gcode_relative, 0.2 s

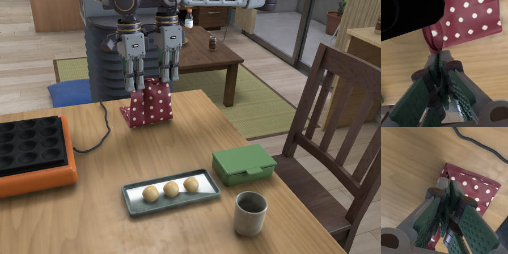R 522 -94 135, 14 3 -99, -99 -9 -14, 2. L 514 13 146, 15 2 -99, -99 -9 -15, 2. Camera 1435 -303 589, -77 33 -54, 36 93 5

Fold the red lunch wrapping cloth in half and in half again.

T1 G91 G1 X-13.8 Y-0.8 Z-9.5 A0.3 B-1.5 C0.0 S0.0
T2 G91 G1 X-14.9 Y-0.8 Z-10.8 A-0.1 B-1.4 C0.0 S1.4
